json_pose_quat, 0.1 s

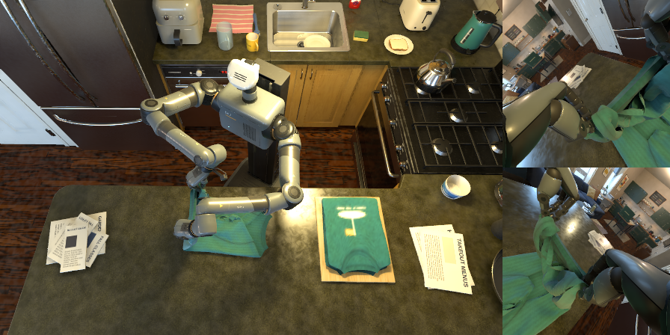R 475 12 234, 0 -1 -100, 85 -52 0, 0, tips 15 35 124, 24 49 124, 6 49 126, -14 43 57. L 653 94 238, 1 0 -100, -39 92 0, 1, tips 16 -32 124, 24 -49 124, 6 -50 126, -13 -48 121. Base. Camera 784 504 1459, -38 -26 -89, -55 84 -1
{"right": {"position": [0.475, 0.012, 0.234], "rotation": [0.002, 0.873, 0.488, -0.001], "gripper": 0.000, "thumb": [0.015, 0.035, 0.124], "index": [0.024, 0.049, 0.124], "middle": [0.006, 0.049, 0.126], "ring": [-0.014, 0.043, 0.057]}, "left": {"position": [0.653, 0.094, 0.238], "rotation": [0.003, -0.201, 0.980, -0.001], "gripper": 0.001, "thumb": [0.016, -0.032, 0.124], "index": [0.024, -0.049, 0.124], "middle": [0.006, -0.050, 0.126], "ring": [-0.013, -0.048, 0.121]}, "base": [0.000, 0.000, 0.000]}

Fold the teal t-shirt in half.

{"right": {"position": [0.475, -0.008, 0.235], "rotation": [0.002, 0.882, 0.471, -0.002], "thumb": [0.023, 0.079, 0.101], "index": [0.022, 0.027, 0.113], "middle": [0.006, 0.028, 0.112], "ring": [-0.013, 0.043, 0.057]}, "left": {"position": [0.657, 0.066, 0.239], "rotation": [0.005, -0.179, 0.984, 0.000], "gripper": 0.000, "thumb": [0.023, -0.075, 0.102], "index": [0.022, -0.025, 0.111], "middle": [0.006, -0.036, 0.117], "ring": [-0.013, -0.047, 0.121]}, "base": [0.000, 0.000, 0.037]}
